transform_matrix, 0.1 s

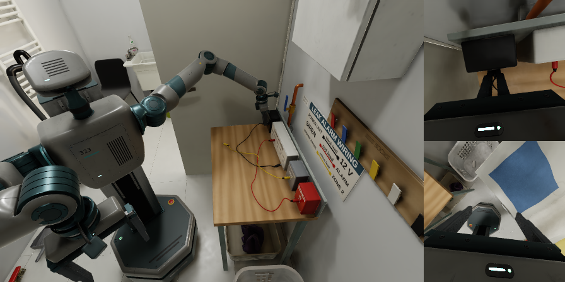R 512 -100 349, 0 0 -100, 0 -100 0, 128. L 205 892 54, 12 16 -98, 78 -63 -1, 12. Base. Camera 816 -8 848, -60 44 -66, 65 76 -8
right matrix: 1.000 -0.001 -0.002 0.512 -0.001 -1.000 -0.002 -0.100 -0.002 0.002 -1.000 0.349; gripper: 0.128
left matrix: 0.619 0.776 0.121 0.205 0.759 -0.630 0.162 0.892 0.202 -0.008 -0.979 0.054; gripper: 0.012
base: 0.000 0.000 0.000

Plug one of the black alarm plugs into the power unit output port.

right matrix: 1.000 -0.001 -0.001 0.512 -0.001 -1.000 -0.001 -0.100 -0.001 0.001 -1.000 0.349
left matrix: 0.616 0.776 0.131 0.207 0.760 -0.630 0.158 0.891 0.206 0.002 -0.979 0.054; gripper: 0.022
